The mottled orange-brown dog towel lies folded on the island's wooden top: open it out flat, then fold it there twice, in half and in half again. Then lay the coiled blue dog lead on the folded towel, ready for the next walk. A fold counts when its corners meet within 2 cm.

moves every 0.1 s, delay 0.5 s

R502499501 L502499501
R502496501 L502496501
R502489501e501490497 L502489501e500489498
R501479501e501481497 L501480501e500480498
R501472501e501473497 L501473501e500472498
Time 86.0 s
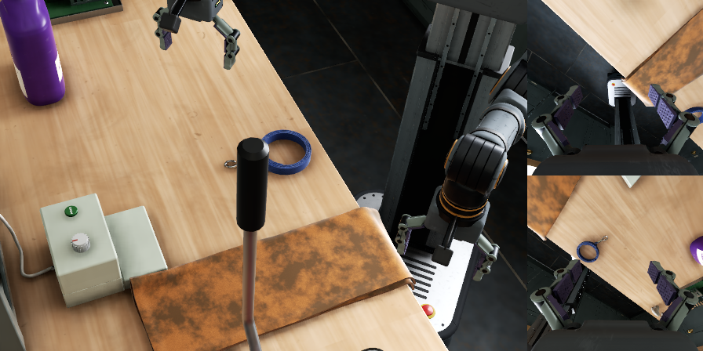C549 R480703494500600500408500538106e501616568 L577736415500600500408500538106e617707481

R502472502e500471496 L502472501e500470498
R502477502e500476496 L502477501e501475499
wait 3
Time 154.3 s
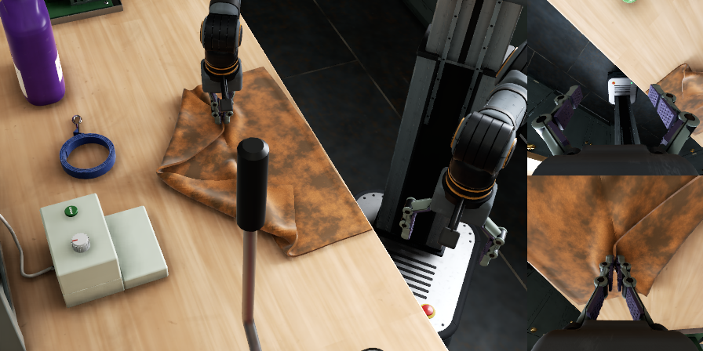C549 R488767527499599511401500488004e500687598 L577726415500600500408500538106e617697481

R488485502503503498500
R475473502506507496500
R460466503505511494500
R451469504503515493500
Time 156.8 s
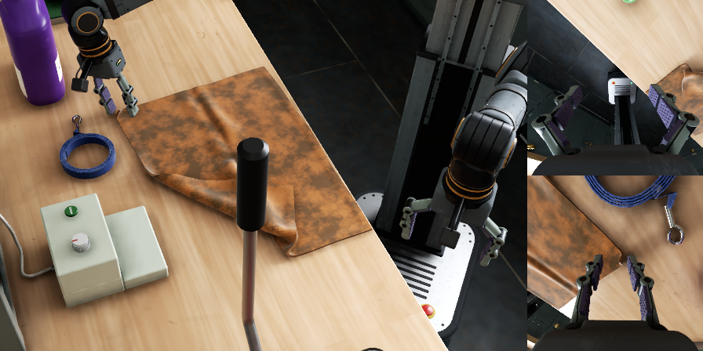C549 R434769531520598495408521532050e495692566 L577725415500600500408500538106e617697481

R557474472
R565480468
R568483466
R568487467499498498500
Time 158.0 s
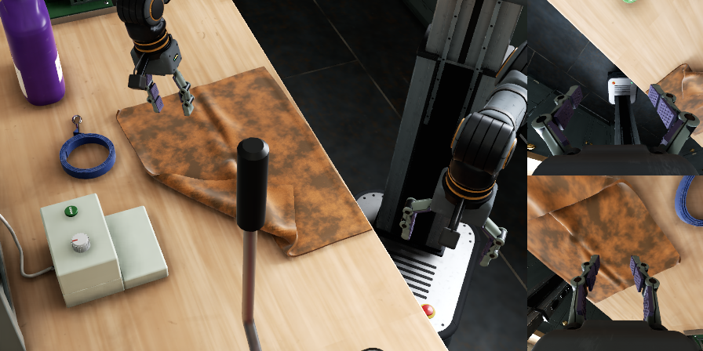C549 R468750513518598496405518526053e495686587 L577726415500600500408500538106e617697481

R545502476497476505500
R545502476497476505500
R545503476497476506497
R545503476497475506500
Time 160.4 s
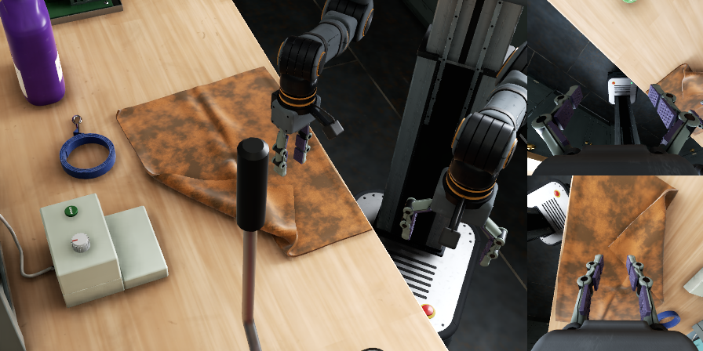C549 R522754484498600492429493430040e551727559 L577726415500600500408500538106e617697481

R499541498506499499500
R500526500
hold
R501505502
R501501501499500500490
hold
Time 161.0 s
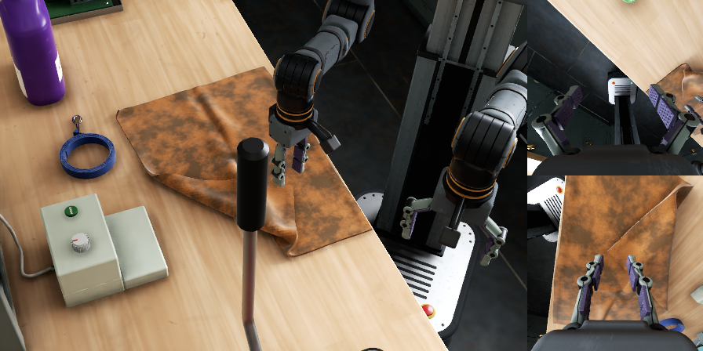C549 R521766482500600499430500429040e551727556 L577726415500600500408500538106e617697481

hold
hold
hold
hold
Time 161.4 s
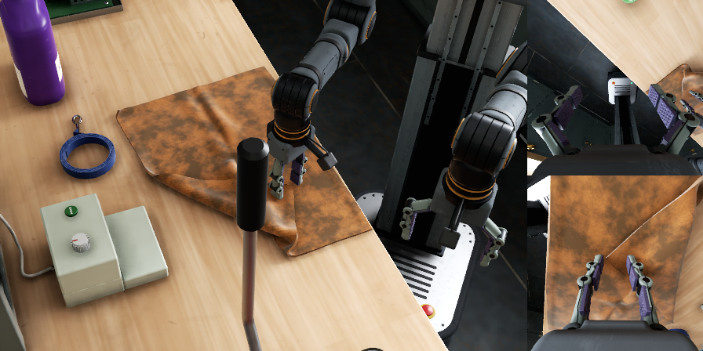C549 R521770482500600500430500429040e552727557 L577725415500600500408500538106e617697481

hold
hold
hold
hold
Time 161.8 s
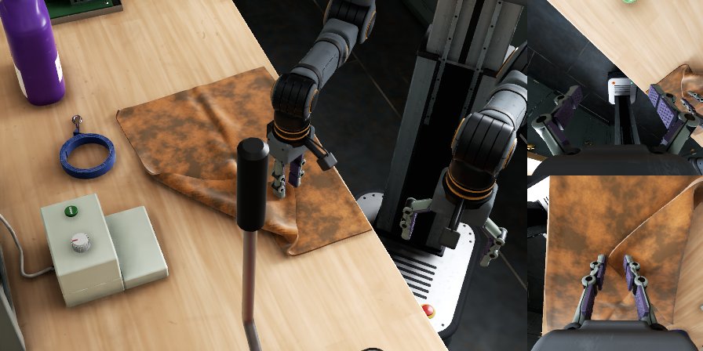C549 R521770482500600500430500429030e552727557 L577726415500600500408500538106e617697481

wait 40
R501499501500500500490
hold
hold
hold
hold
hold
hold
hold
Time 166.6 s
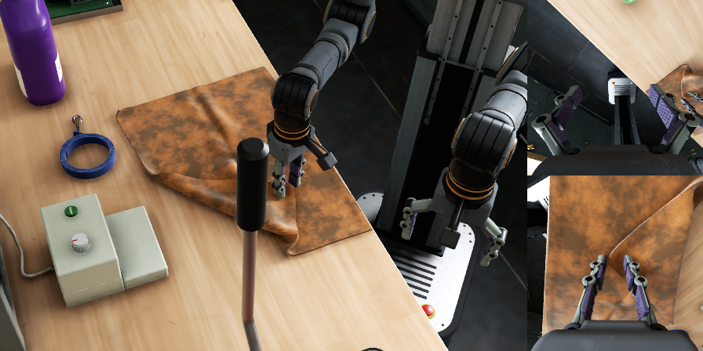C549 R521770482500600500430500429023e552727557 L577726415500600500408500538106e617697481

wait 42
R501499501500500500490
hold
R501500501
hold
hold
hold
hold
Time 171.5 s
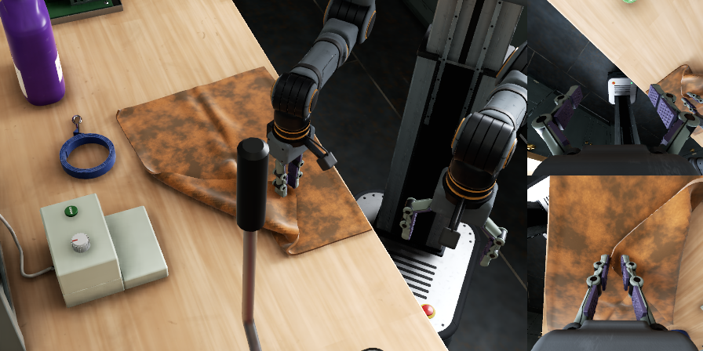C549 R521770482500600500430500429017e552727557 L577726415500600500408500538106e617697481

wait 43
R501499501500500501495
R501499501500500501495
R501500501500500500495
R501500501500500500500
hold
hold
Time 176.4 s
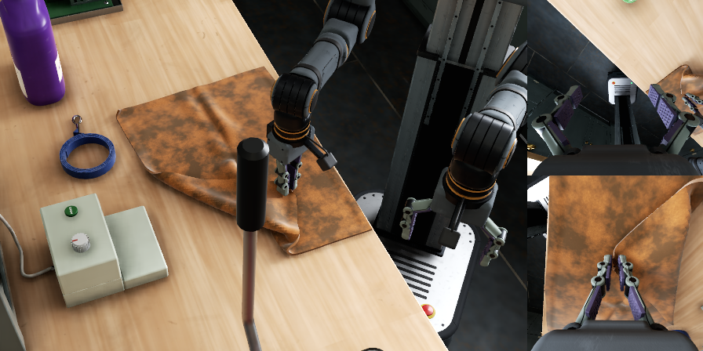C549 R521770482500600500430500429010e552727557 L577726415500600500408500538106e617697481

R501498500
R499489499500500500490
R498481497
R498481498
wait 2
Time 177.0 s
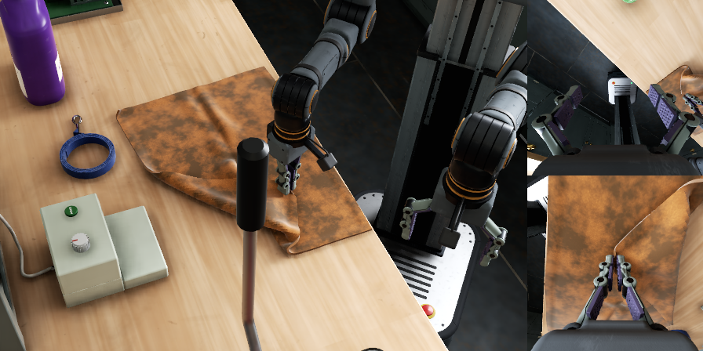C549 R521770483500600500430500429005e552727557 L577726415500600500408500538106e617697481

hold
hold
hold
R494484491498498501500
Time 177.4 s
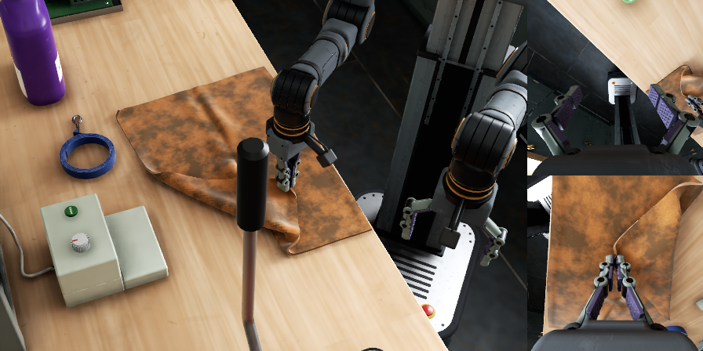C549 R521766482500600500430500429004e551727556 L577726415500600500408500538106e617697481

R487469482496495501500
R479459471495493501500
R475459465495491501500
R470466459498490500500
R467473455500488500500
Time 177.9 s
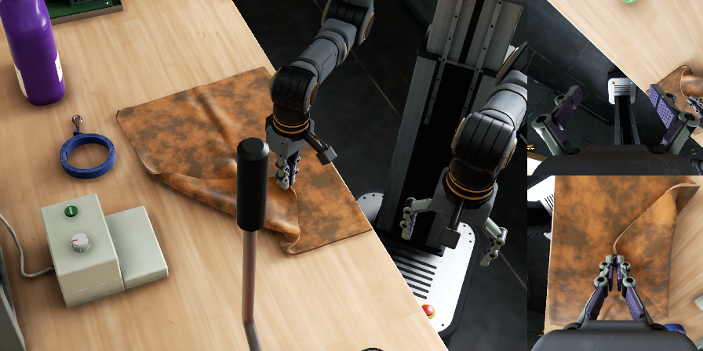C549 R520765481500600500430500428004e550726555 L577726415500600500408500538106e617697481

R465481452502487500500
R465488450502487501500
R465496450501487502500
R465503450500487503500
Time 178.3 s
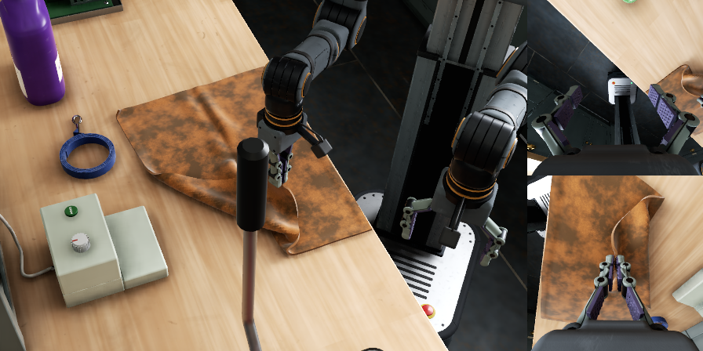C549 R514754473499600495435496424004e542723545 L577726415500600500408500538106e617697481

R465511451499487504500
R466517453498488505500
R470524457495489506500
R474528463492490507500
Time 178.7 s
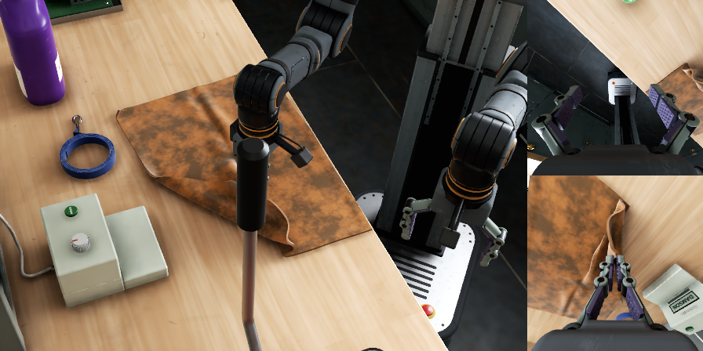C549 R503749458501600498446499416004e534713529 L577726415500600500408500538106e616697481

R480530471489493508500
R485530478487495509500
R488531483485498510500
R491530487484498510514
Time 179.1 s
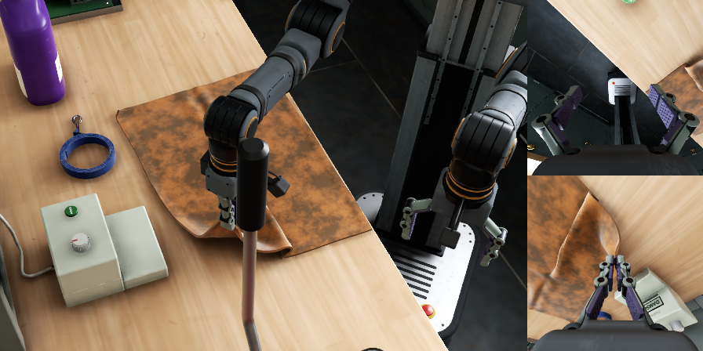C549 R492753442499600499457498410004e529699515 L577726415500600500408500538106e616697481

R494522491487499508513
R498512495491499505527
R499504496494500503500
R500501496496500502533
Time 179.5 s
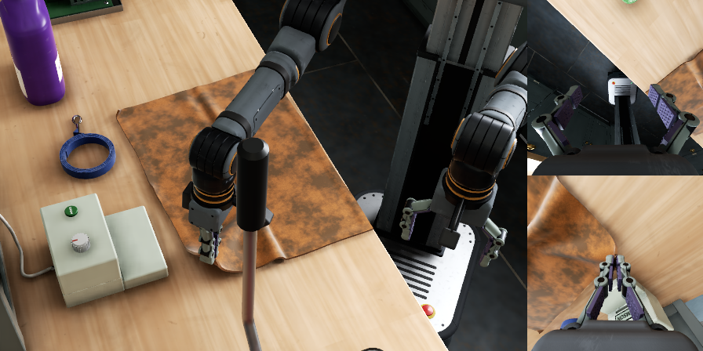C549 R486762433492599488464486408004e528694512 L577726415500600500408500538106e616697481

R499499494496500502500
R499497494496500502525
R499487495498500501500
R500477498500500500500
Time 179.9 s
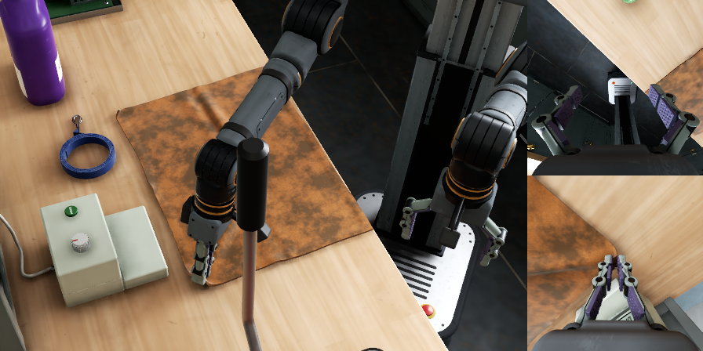C549 R483769429485596476467472410017e529699515 L577726415500600500408500538106e616697481

R504468505501500499500
R510465515502500499500
R518469529502500499500
R524473540502500499504
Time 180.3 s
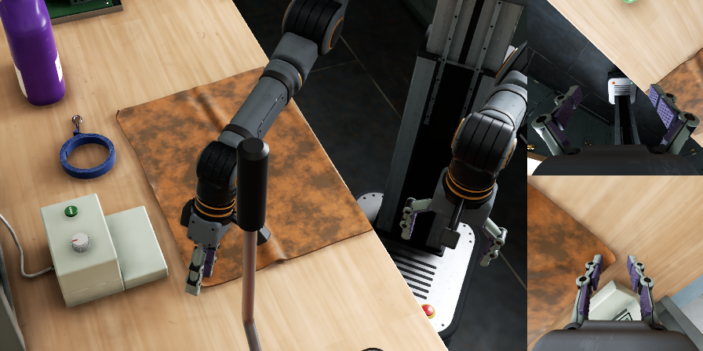C549 R483769427483595472467468411049e529698514 L577726415500600500408500538106e616697481

R529479550
R533483556502500498500
R535487559502502497500
R535490559503504496495
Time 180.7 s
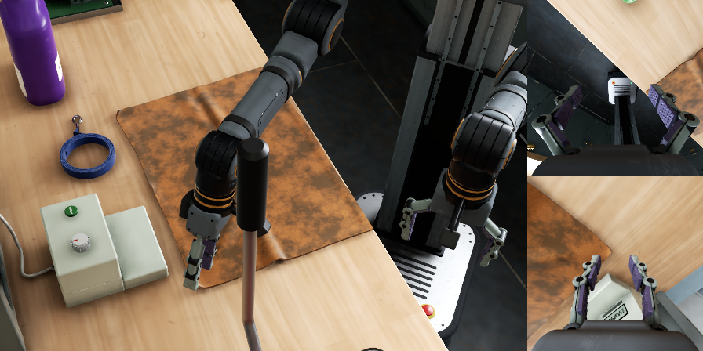C549 R484760428484595473467469411049e531703518 L577726415500600500408500538106e616697481

R535493559504508495500
R535496558504512494493
R535499558505515493500
R534501558506518492497
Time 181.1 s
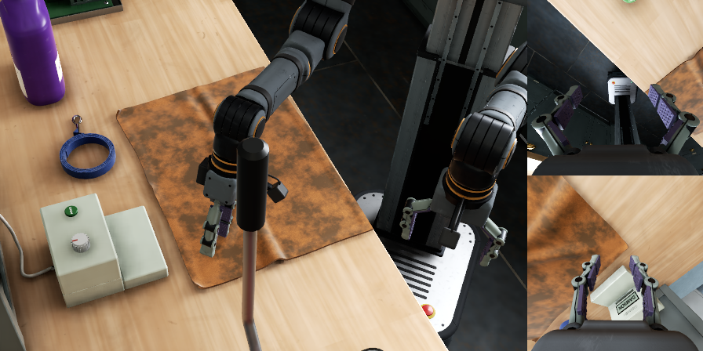C549 R493753445485595474466470411053e535716533 L577726415500600500408500538106e617697481

R534503559507519491500
R534504559507520490500
R534505559507520489500
R534505559507520489496
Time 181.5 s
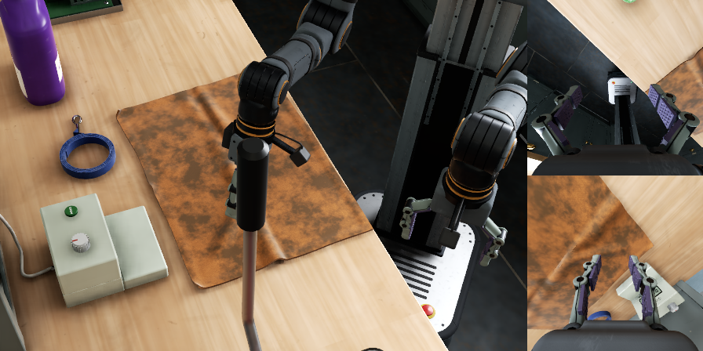C549 R502751460487596477458474413046e539723547 L577726415500600500408500538106e617697481

R534505559507520489500
R534505559507520488500
R533505559508520488500
R533505559510520487496
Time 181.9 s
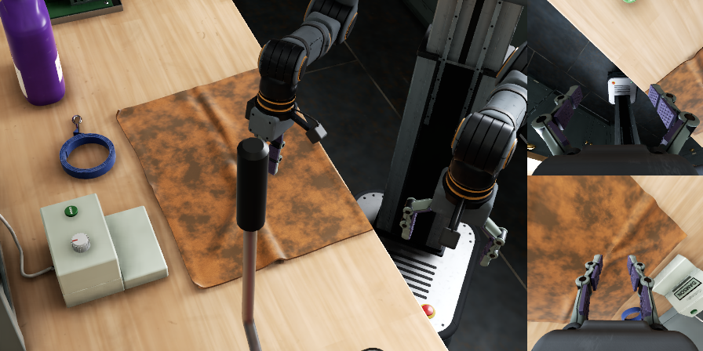C549 R512752478491598485440483422043e543726560 L577726415500600500408500538106e617697481

R532505557512519487500
R530505553513518487500
R522504539510513490500
hold
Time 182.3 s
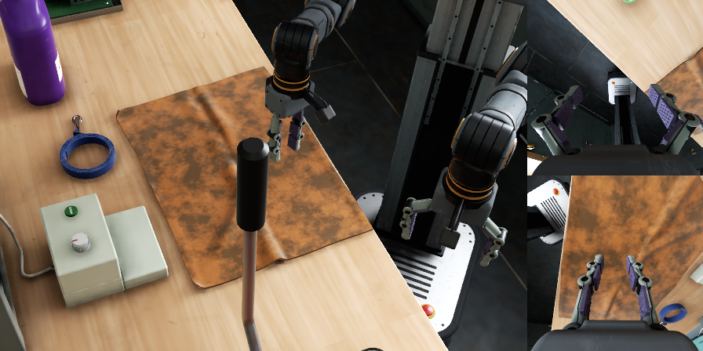C549 R521754496500600492423495436039e541725576 L577726415500600500408500538106e617697481

hold
R503499504502501498500
R502499502
R502499501
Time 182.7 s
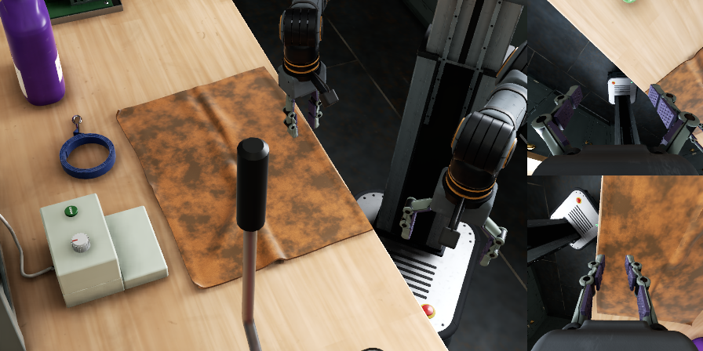C549 R531755514513599503412513454035e535720590 L577725415500600500408500538106e617696481

hold
hold
R503512501498500506500
R505525501496501511500
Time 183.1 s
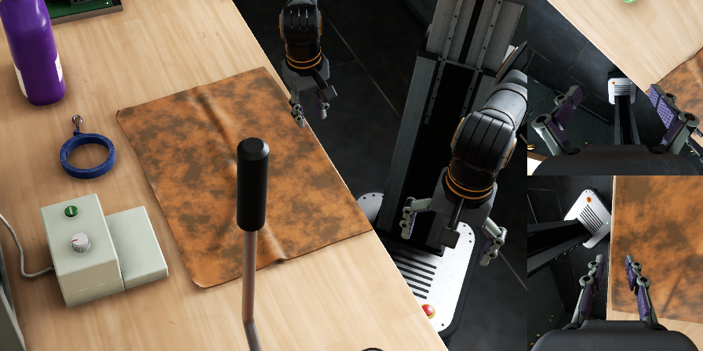C549 R532756516516599505411516457035e533718592 L577726415500600500408500538106e617696481

R507534502495501514500
R507534504496501514500
R505531504
R502527504
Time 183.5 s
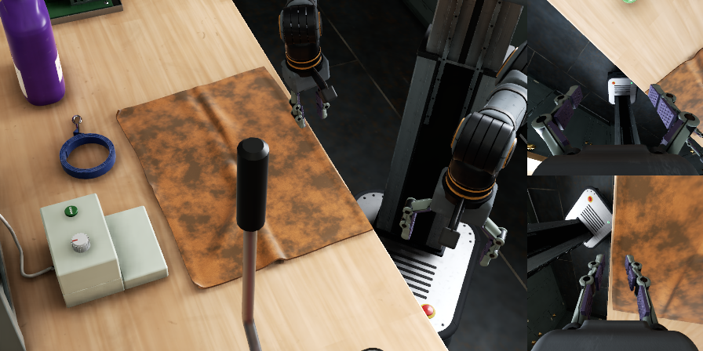C549 R533756516515599505411516457035e535719592 L577726415500600500408500538106e617697481

R500519502
R500511501500500502500
hold
R502501501500500501491
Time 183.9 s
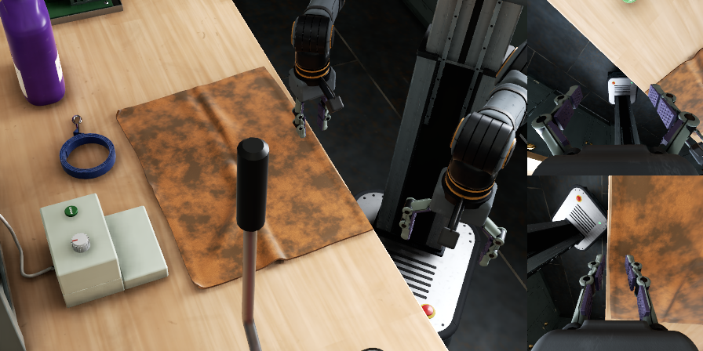C549 R534766516504600500409504458035e556722593 L577725415500600500408500538106e617696481

hold
hold
R501501501
hold
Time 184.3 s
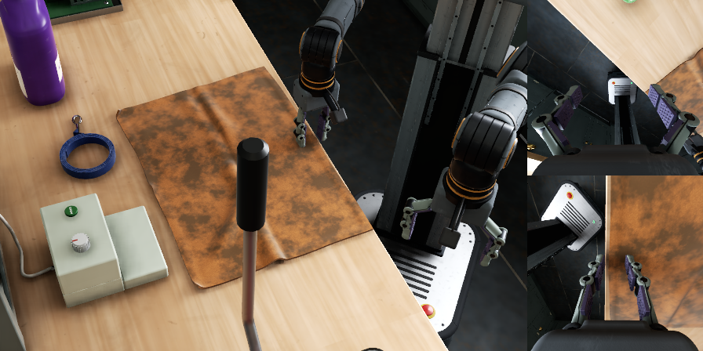C549 R534771517500600500409500458035e561722593 L577726415500600500408500538106e617696481

R501501501500500499490
hold
hold
hold
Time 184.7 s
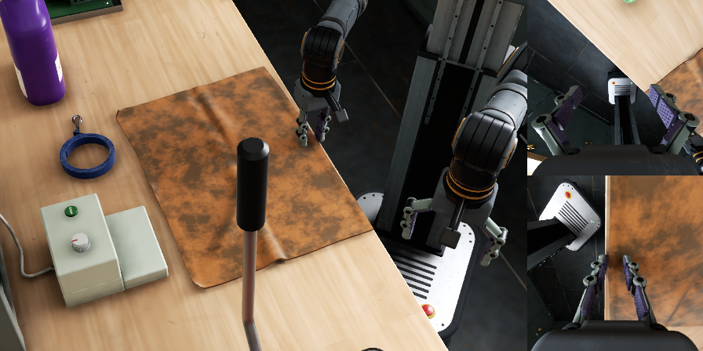C549 R534771517499600500409499458026e562723593 L577726415500600500408500538106e617696481

hold
R502501502500500500493
hold
hold
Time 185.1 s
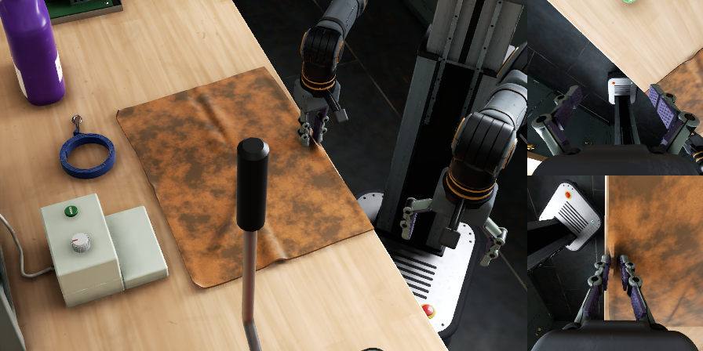C549 R534771516500600500409500458016e561722593 L577726415500600500408500538106e617696481

R501501501
hold
R501502501501500499495
R502502501501500500495
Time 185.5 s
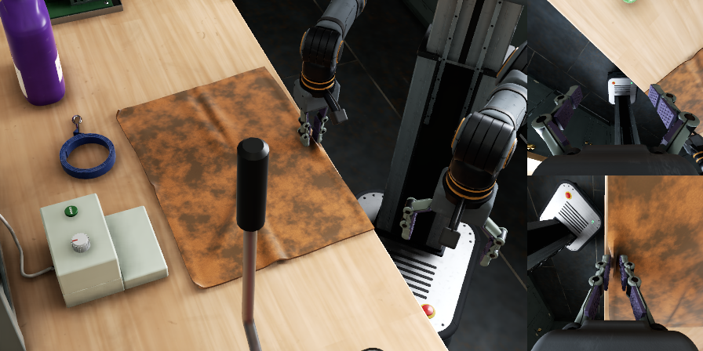C549 R534771517500600500409500458010e561722593 L577726415500600500408500538106e617696481

hold
R502502502500500500500
hold
hold
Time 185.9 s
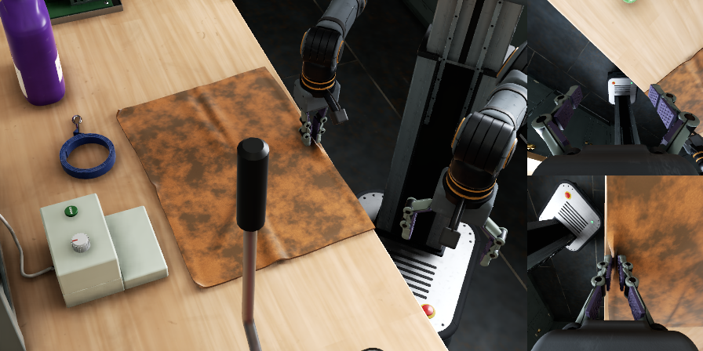C549 R534771517500600500409500458006e561722593 L577725415500600500408500538106e617696481

hold
hold
R500497501
R498487500
